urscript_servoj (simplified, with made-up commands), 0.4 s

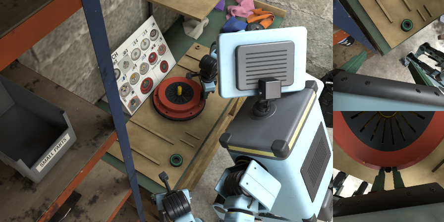R joints 132 39 -88 120 -81 93 -143, 431 -140 71, 0 0 -100, 70 -72 0, 21. L joints 149 115 -79 138 118 -93 -16, 289 398 154, 33 -35 -88, -72 -70 0, 110. Torso joints 304. Base. Camera 89 724 1237, 31 -48 -82, -84 -55 0
right: servoj([2.3019, 0.6821, -1.5378, 2.0959, -1.4125, 1.6197, -2.4916])
right: rq_move(207)
left: servoj([2.5995, 2.0069, -1.3814, 2.4145, 2.0673, -1.6173, -0.2745])
left: rq_move(0)
set_torso([0.304])
set_base([0.000, 0.000, 0.0000])

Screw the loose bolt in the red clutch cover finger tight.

right: servoj([2.2773, 0.6854, -1.5173, 2.0913, -1.4243, 1.6343, -2.7869])
left: servoj([2.5973, 2.0096, -1.3873, 2.4162, 2.0632, -1.6137, -0.2775])
set_torso([0.306])
